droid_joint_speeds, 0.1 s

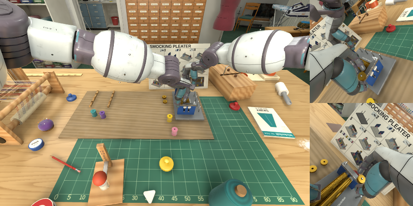R joints 122 39 -118 79 86 -36 28, 908 -209 115, 0 0 -100, 95 32 0, 34, tips 21 31 153, 33 85 155, 9 85 155. L joints 124 19 -116 98 64 -43 63, 741 -132 115, 0 -1 -100, -84 55 0, 34, tips 22 -31 153, 34 -86 155, 9 -85 154. Torso joints 491. Base. Head 0 41. Camera 193 0 585, 75 0 -66, 0 -100 0

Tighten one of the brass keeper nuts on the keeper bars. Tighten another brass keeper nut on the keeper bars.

[0.00, -0.01, -0.01, 0.00, 0.00, -0.01, -0.02, 0.72, 0.000, 0.000, 0.000, -0.005, -0.017, 0.000, 0.000, -0.021, 0.000, 0.00, 0.00, 0.00, 0.00, 0.00, 0.00, 0.00, 0.71, 0.000, 0.000, 0.000, 0.000, 0.000, 0.000, 0.000, 0.000, 0.000, 0.000, 0.000, 0.000, 0.00, 0.00, 0.00]
